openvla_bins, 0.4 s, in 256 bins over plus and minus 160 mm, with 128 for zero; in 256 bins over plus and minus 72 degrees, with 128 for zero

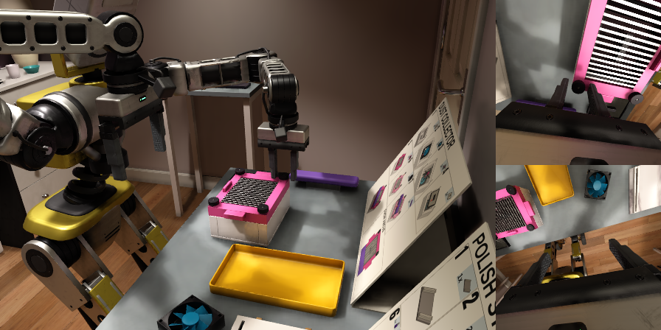R -184 -12 725, 6 90 43, -36 42 -83, 110. L 86 21 1008, 5 91 42, -93 -11 34, 37. Base. Camera 1351, -6 -90 -43

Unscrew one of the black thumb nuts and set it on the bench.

128 128 128 128 128 128 255 128 128 128 128 128 128 77 128 128 128
